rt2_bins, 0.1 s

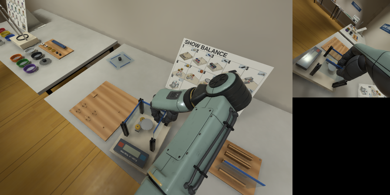R 535 244 201, 0 7 -100, -36 93 7, 0, tips 20 46 148, 31 62 150, 9 63 149, -14 52 67. Base. Camera 347 68 661, 34 50 -79, 80 -60 -3

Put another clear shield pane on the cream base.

0 128 128 126 128 128 128 255 128 128 128 128 128 128 128 128 128 128 128 128 128 128 128
